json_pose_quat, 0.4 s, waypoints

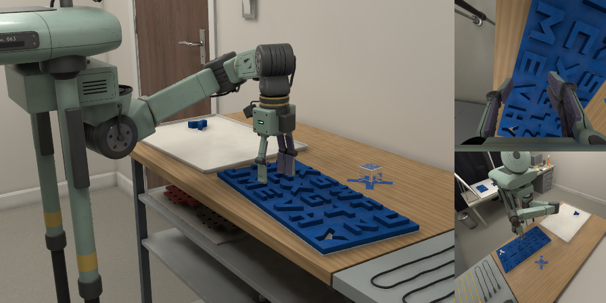R 487 -323 82, 0 0 -100, 98 21 0, 63. Base. Camera -226 -1324 517, 49 82 -30, 86 -52 -2
{"arm": {"position": [0.487, -0.323, 0.082], "rotation": [0.002, 0.630, 0.777, -0.001], "gripper": 0.063}, "base": [0.000, 0.000, 0.000]}

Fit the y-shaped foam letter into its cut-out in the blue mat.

{"arm": {"position": [0.506, -0.207, 0.085], "rotation": [-0.001, 0.407, 0.913, 0.001]}}
